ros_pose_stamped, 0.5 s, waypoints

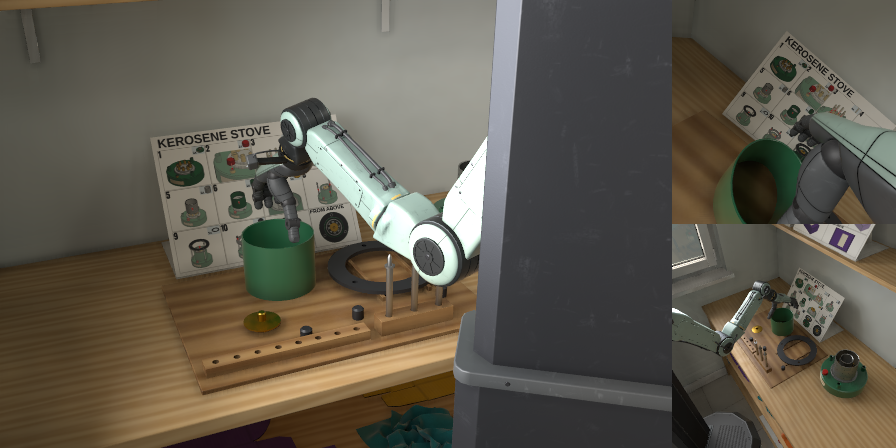R 452 527 143, 0 0 -100, 78 63 0, 115, tips 19 -32 137, 27 144 136, 5 145 137, -16 145 133. Base. Camera -787 89 721, 88 23 -41, 24 -97 -2
pose: {position: {x: 0.4521, y: 0.5271, z: 0.1433}, orientation: {x: 0.433, y: 0.901, z: 0.000, w: 0.002}}
gripper: {position: 0.1152}
thumb: {thumb_x: 0.0193, thumb_y: -0.0321, thumb_z: 0.1366}
index: {index_x: 0.0271, index_y: 0.1440, index_z: 0.1361}
middle: {middle_x: 0.0050, middle_y: 0.1447, middle_z: 0.1373}
ring: {ring_x: -0.0164, ring_y: 0.1452, ring_z: 0.1330}
base: {forward: 0.0000, left: 0.0000, turn_left: 0.000}

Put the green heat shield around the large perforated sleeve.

pose: {position: {x: 0.4507, y: 0.5299, z: 0.1235}, orientation: {x: 0.433, y: 0.901, z: 0.000, w: 0.001}}
gripper: {position: 0.1147}
thumb: {thumb_x: 0.0192, thumb_y: -0.0324, thumb_z: 0.1364}
index: {index_x: 0.0270, index_y: 0.1438, index_z: 0.1365}
middle: {middle_x: 0.0050, middle_y: 0.1449, middle_z: 0.1372}
ring: {ring_x: -0.0164, ring_y: 0.1454, ring_z: 0.1329}
base: {forward: 0.0000, left: -0.0001, turn_left: 0.000}
